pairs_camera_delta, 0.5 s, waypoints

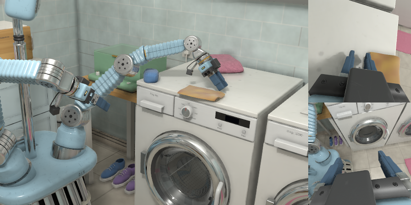R -201 1 1256, 45 38 81, 80 24 -55, 94. L 293 -72 1599, 56 82 -6, -52 30 -80, 28. Camera 545, 3 -93 -37

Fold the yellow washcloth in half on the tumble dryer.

R: position x=+0 y=+0 z=+0 | L: position x=-2 y=+6 z=+3 rotation rx=-2.7 ry=+1.2 rz=-4.7
